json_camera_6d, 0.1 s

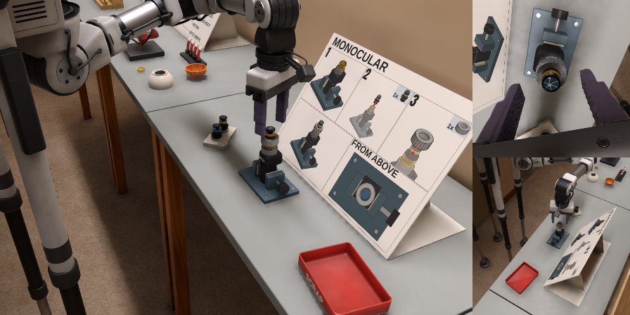R 69 -70 963, -1 84 54, -63 42 -66, 60. Base. Camera 613, 1 -84 -54
{"arm": {"position": [0.069, -0.070, 0.963], "rotation": [0.779, 0.343, -0.525, -0.627, 0.416, -0.659], "gripper": 0.060}, "base": [0.000, 0.000, 0.000]}

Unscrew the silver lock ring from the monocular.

{"arm": {"position": [0.069, -0.058, 0.971], "rotation": [0.780, 0.341, -0.525, -0.626, 0.417, -0.659], "gripper": 0.052}, "base": [0.000, 0.000, 0.000]}
